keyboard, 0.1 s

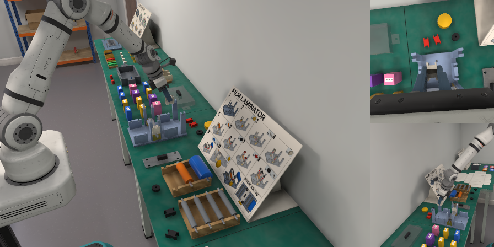R -89 629 1176, 36 93 11, 31 -1 -95, 19. Base. Camera 789, -1 55 84, 100 3 0

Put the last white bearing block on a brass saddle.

> a20 r3 w2 x9
